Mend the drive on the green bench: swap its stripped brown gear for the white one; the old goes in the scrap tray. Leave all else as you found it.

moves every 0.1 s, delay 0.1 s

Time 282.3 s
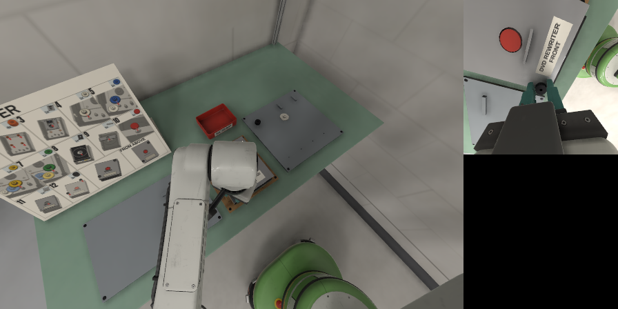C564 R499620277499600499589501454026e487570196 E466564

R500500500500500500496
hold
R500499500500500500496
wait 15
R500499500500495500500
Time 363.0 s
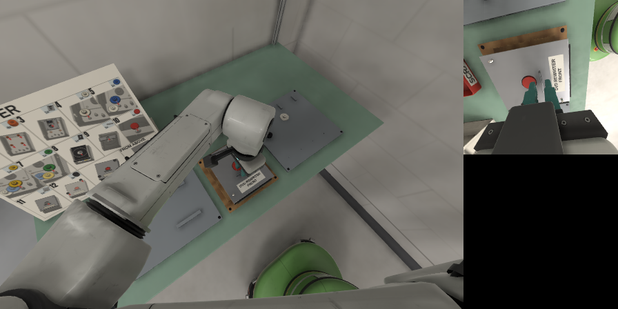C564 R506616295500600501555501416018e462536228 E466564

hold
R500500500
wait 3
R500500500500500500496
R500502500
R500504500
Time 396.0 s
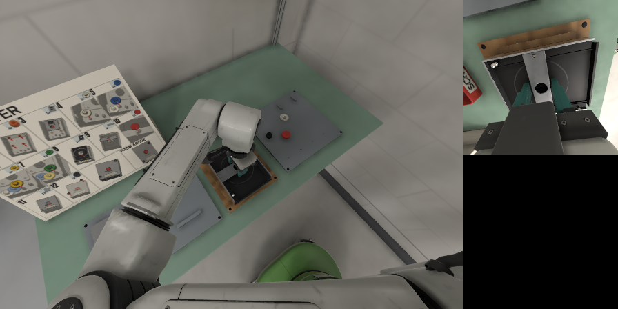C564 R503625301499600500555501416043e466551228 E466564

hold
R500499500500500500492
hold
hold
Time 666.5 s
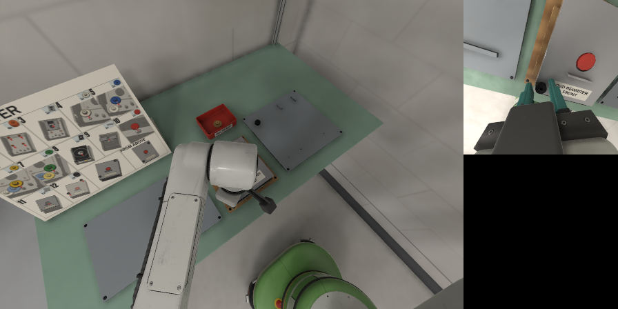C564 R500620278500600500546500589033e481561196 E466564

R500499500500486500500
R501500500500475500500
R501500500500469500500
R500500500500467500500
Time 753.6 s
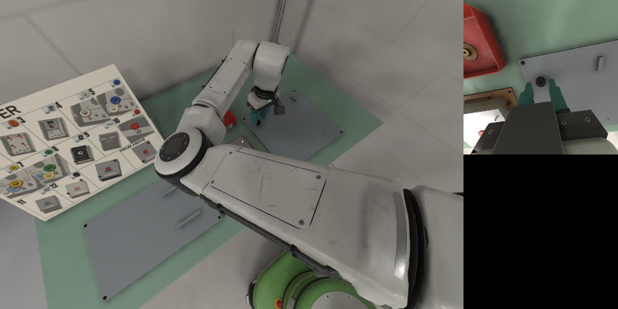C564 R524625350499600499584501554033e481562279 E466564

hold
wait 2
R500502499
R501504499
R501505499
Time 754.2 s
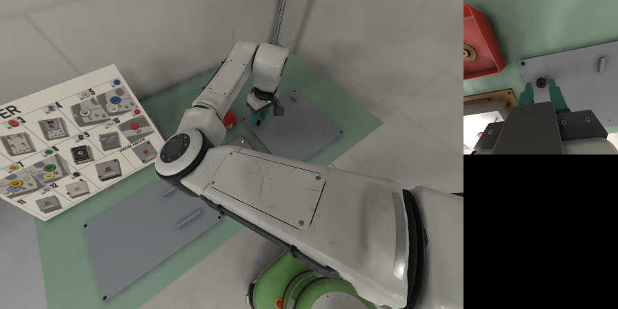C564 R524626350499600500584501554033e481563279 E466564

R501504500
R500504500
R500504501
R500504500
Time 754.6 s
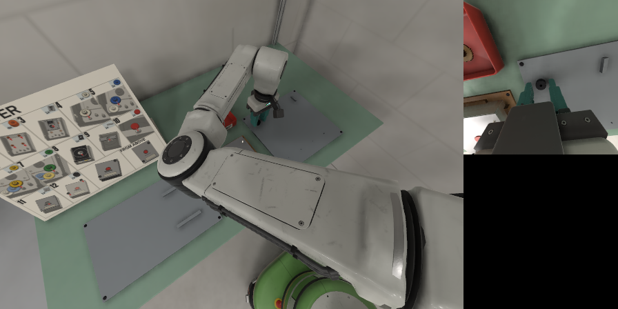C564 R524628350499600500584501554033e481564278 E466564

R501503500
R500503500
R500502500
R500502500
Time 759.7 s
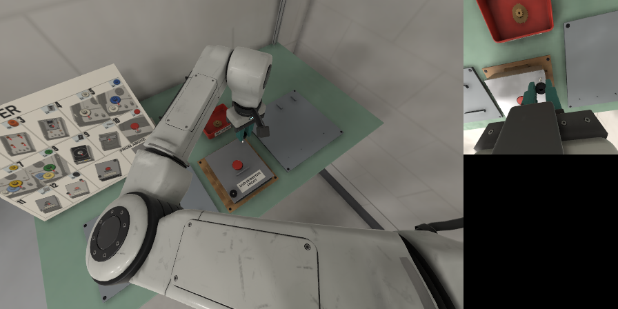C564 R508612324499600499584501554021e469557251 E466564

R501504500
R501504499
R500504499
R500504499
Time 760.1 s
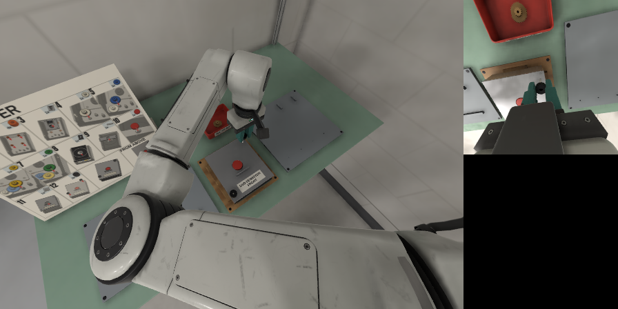C564 R508614323500600499584501554021e469558250 E466564

R500504499
R500505499
hold
R500502500
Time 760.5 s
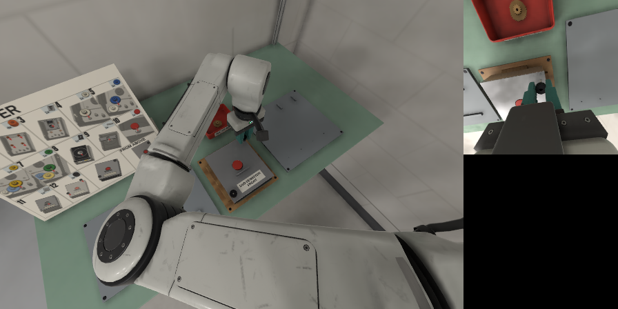C564 R508616323499600499584501554021e469559250 E466564

R500500500
hold
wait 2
R500500500
R500501500
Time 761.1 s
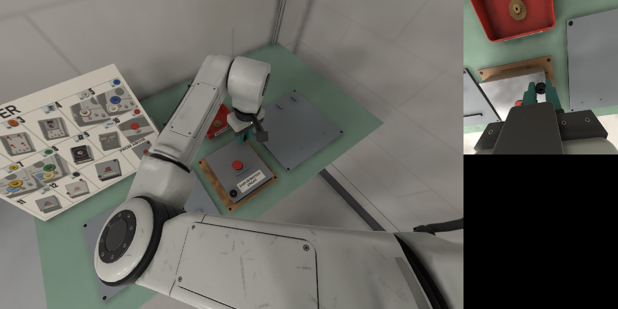C564 R508616323500600499584501554021e470559250 E466564

hold
hold
R500500500
R500501500
hold
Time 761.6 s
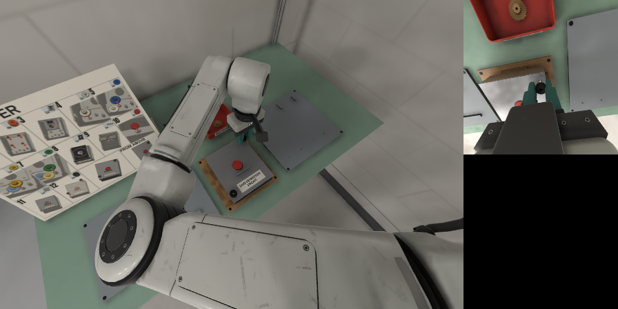C564 R508617323500600499584501554021e470560250 E466564

R500501500
R500501500
hold
R500501499
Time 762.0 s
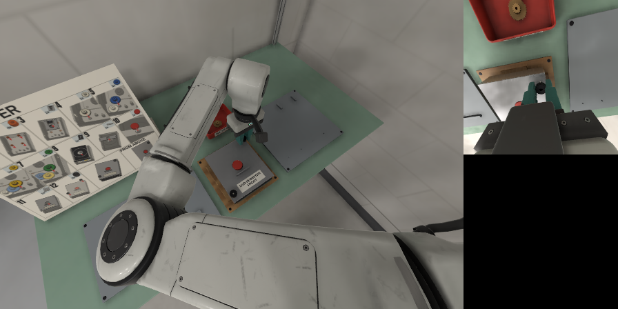C564 R508617323500600499584501554021e470560249 E466564

hold
hold
R500500501
hold
R500501500
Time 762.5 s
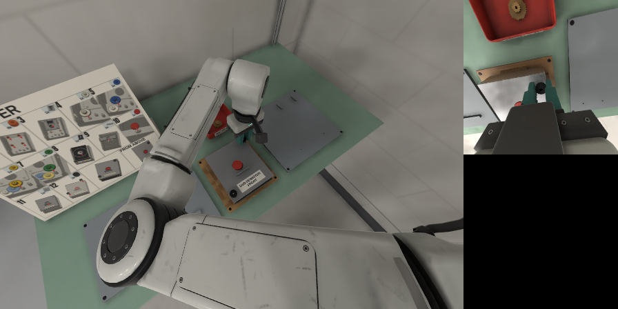C564 R508618323500600499584501554021e470560249 E466564

hold
R500501500
R500502500
hold
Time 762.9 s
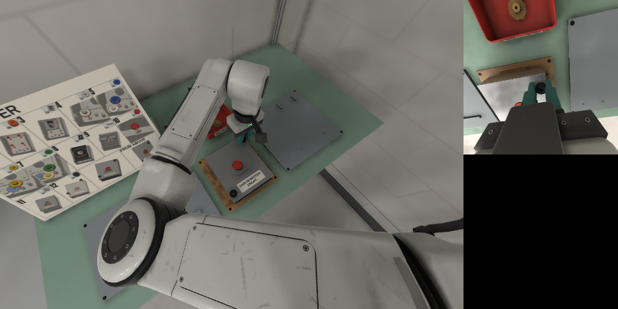C564 R508618323500600499584501554021e470560249 E466564

R500501500
R500501499
hold
R500501499
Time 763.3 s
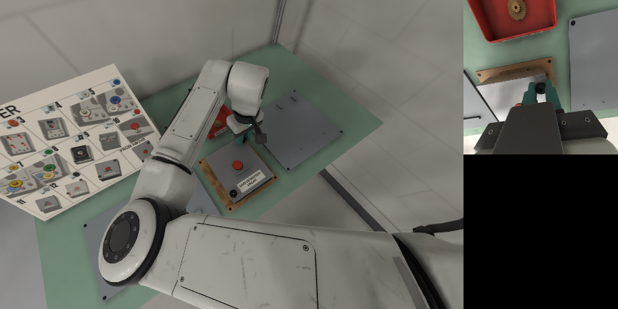C564 R508619323500600500584501554021e470561249 E466564

hold
R500502500
hold
hold
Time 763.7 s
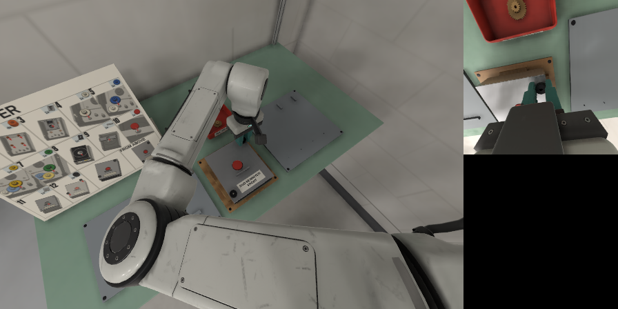C564 R508620323500600500584501554021e470561249 E466564

R501501499
hold
hold
R500500499
hold
hold
hold
hold
hold
R501500499
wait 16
R501500499499503500500
R501500499499509500500
R501500499500514500500
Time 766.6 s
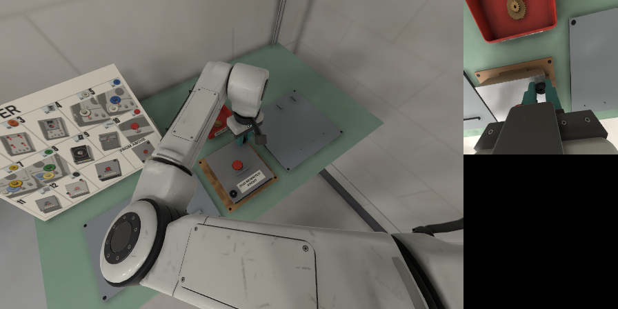C564 R508620323499600499585501553021e470561249 E466564

R501500499500516500500
R500500499500517500500
R500500500500517500500
R500500500500516500500
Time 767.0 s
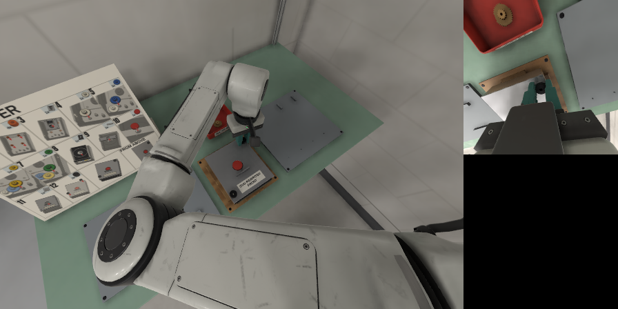C564 R508620323499600500594501534021e469559249 E466564

R500500500500516500500
R501500499500516500500
R501500499500516500500
R501500499499516500500
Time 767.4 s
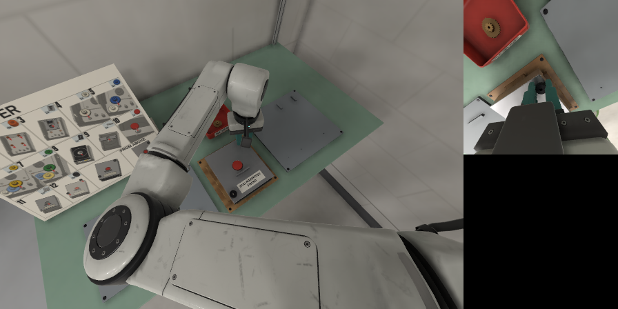C564 R508620323499600500599501512021e468557250 E466564

R501500499499517500500
R500500499500517500500
R500500499500516500500
R500500499500516500500
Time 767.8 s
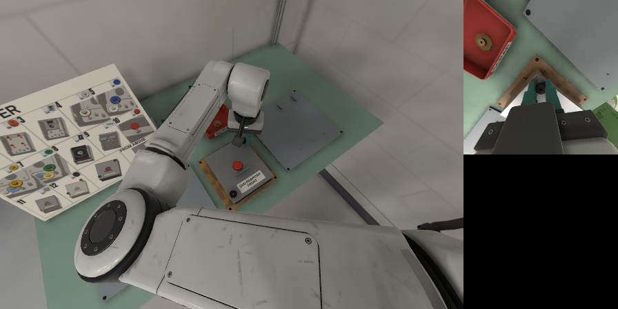C564 R508620323499600500599501488021e468554251 E466564

R500500499500516500500
R501500499500516500500
R501500499500516500500
R501500499500512500500
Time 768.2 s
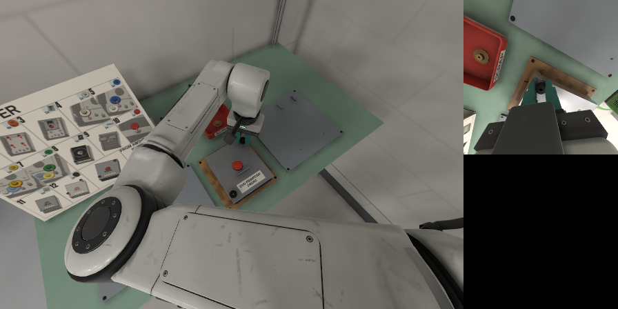C564 R508620322499600500594501465021e467552251 E466564

R501500499499506500500
hold
hold
R501500499500502500500
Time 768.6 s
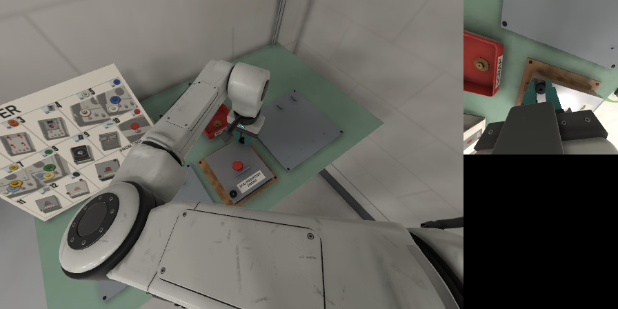C564 R508620322499600500589501455021e467551252 E466564

R501500499500515500500
R501500499500529500500
R501500498500536500500
R501500498500538500500
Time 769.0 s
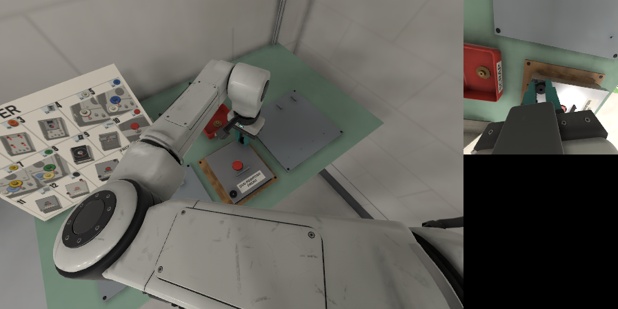C564 R508620322499600500578501438021e466550252 E466564

R501500499499538500500
R501500499499538500500
R501500499500538500500
R501500499500538500500
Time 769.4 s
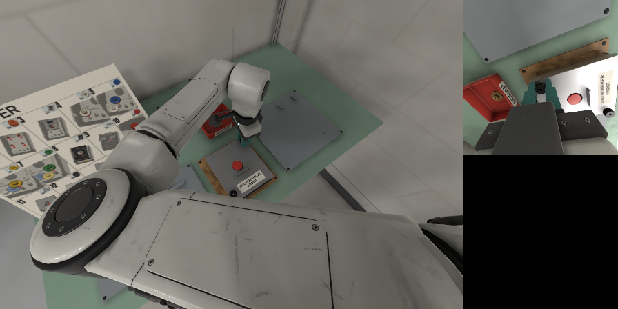C564 R508620322499600500535501406021e465545254 E466564

R501500499499537500500
R501500499499537500500
R501500499500538500500
R500500499500538500500
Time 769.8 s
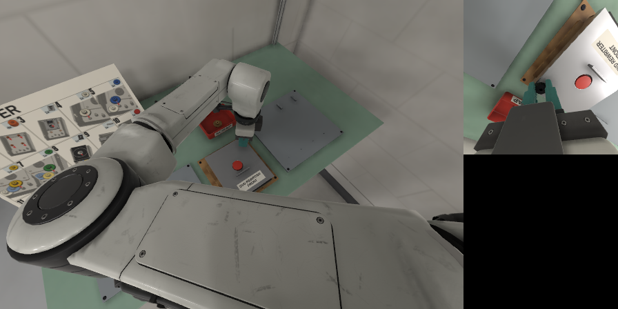C564 R508620322500600501482501402021e464541255 E466564

R500500499499538500500
R501500499499538500500
R501500499500537500500
R501500499500537500500
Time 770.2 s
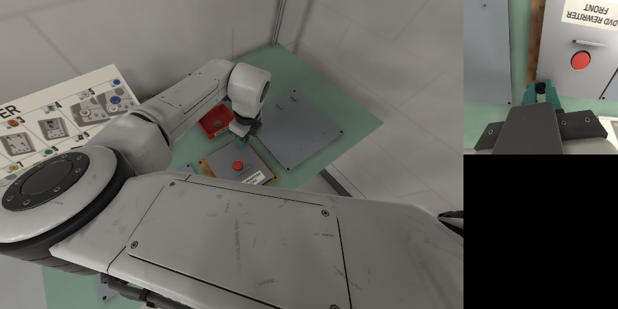C564 R507620322500600501433500426021e464537257 E466564

R500500499499538500500
R500500499499535500500
R501500499499522500500
R501500499500509500500
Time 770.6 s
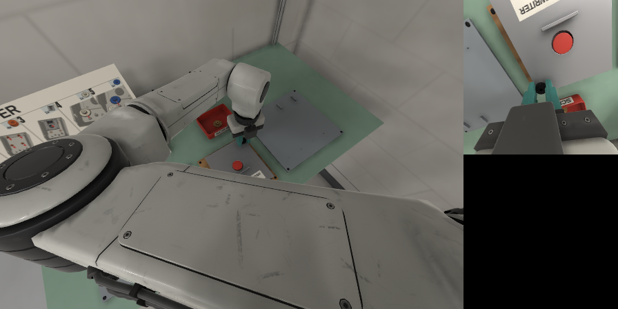C564 R507620322500600500405500470021e463534258 E466564

hold
hold
R500500500500500500515
R500500500500500500512
hold
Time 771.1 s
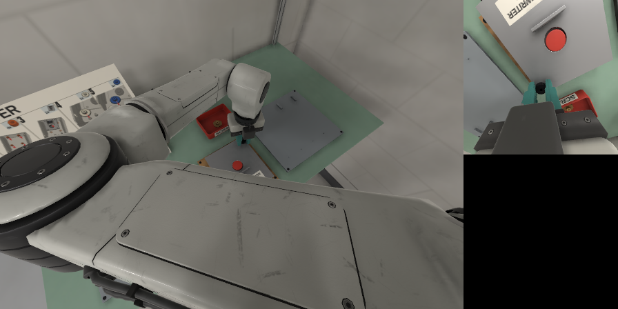C564 R507620322500600501402500478021e463534258 E466564

hold
hold
hold
hold
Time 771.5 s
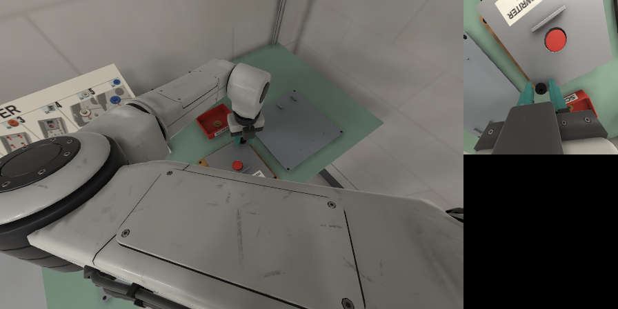C564 R507620322500600501403500478033e463534258 E466564

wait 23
Re501508497
Re502522491
Re504533486
Re506536486
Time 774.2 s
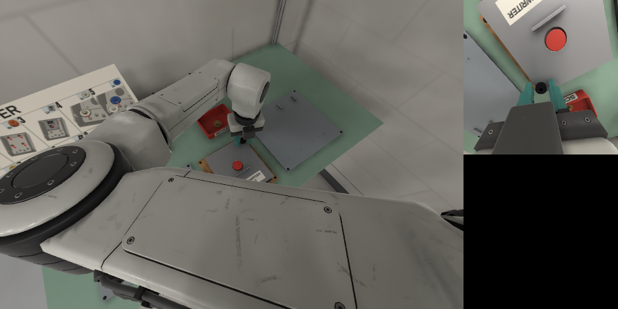C564 R507620322500600501403500478033e464538257 E466564

Re509536487
Re511537488
Re512536490
Re514535491
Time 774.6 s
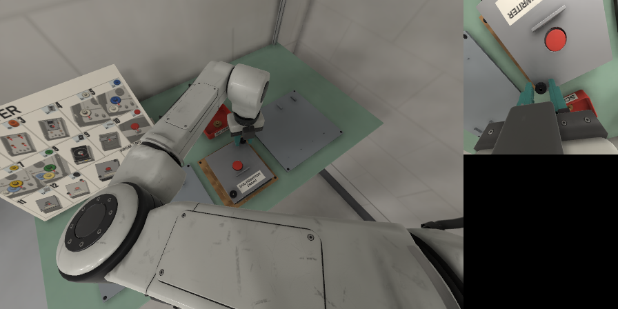C564 R507620322501600501403501478033e467553251 E466564

Re514532493
hold
hold
hold
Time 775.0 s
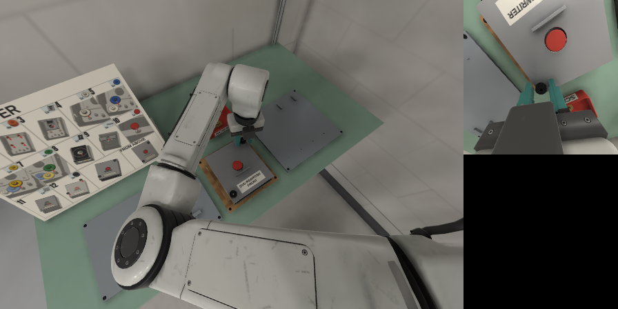C564 R507620322501600501403501478033e472565248 E466564

hold
R500500500500498500500
R500500500500487500500
R500500500500475500500
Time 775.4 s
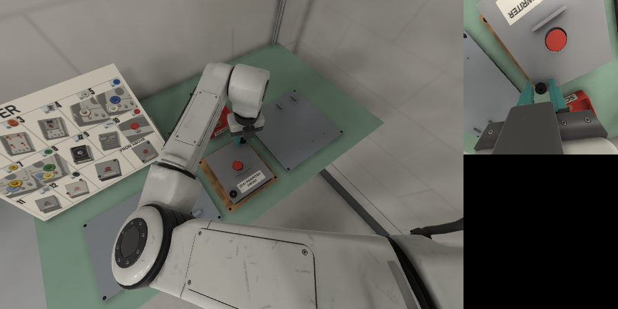C564 R507620322500600501403500475033e472564248 E466564

R501499500500469500500
R501499500500468500500
R500500500500468500500
R500500500500468500500
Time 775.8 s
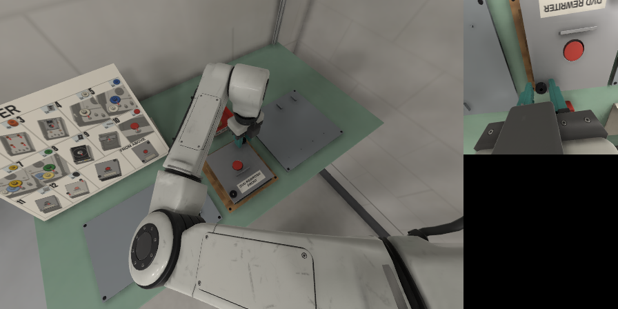C564 R507620322500600501423501436033e475569247 E466564

R500500500500468501500
R500500500500468501500
R500500500500468500500
R500500500500468500500
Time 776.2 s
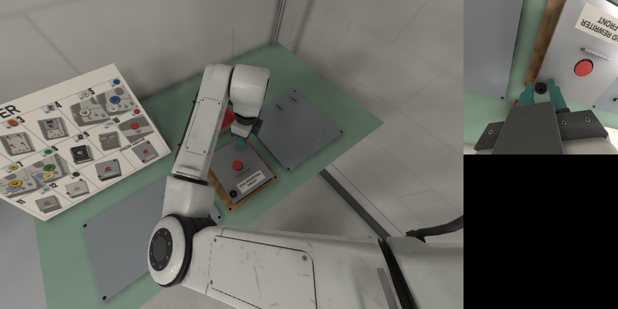C564 R507620322499600501460500408033e478575247 E466564

R500499500500468500500
R500499500500468500500
R501500499500468500500
R501500500500468501500
